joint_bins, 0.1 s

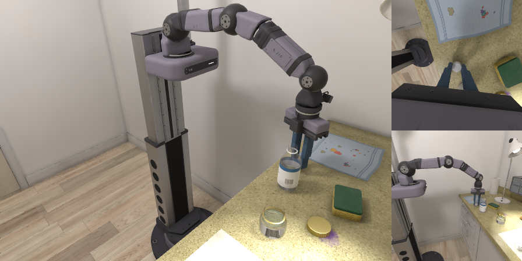R joints 1 75 47 0 58 -71, 631 -11 36, 0 1 -100, 94 -34 0, 29. Torso joints 992. Camera 913 -699 553, -65 58 -49, 69 72 -5

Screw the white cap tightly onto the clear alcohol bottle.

128 117 132 128 134 112 37 128
